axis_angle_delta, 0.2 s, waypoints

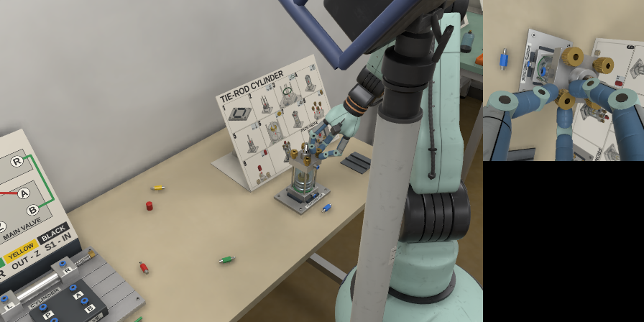R 387 -132 164, 28 38 -88, 96 -15 25, 17, tips 0 -15 146, 17 5 146, -14 10 146. Base. Camera -307 653 916, 64 -47 -61, -60 -80 0

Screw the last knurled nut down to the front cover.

position: 0.1 -0.1 -0.1; rotation: 0.28 0.38 -0.88 26.6; gripper: 0.2; thumb: 0.0 0.3 -0.2; index: -0.8 0.3 -0.2; middle: 0.3 -0.4 -0.1
base: 0.0 0.0 0.0
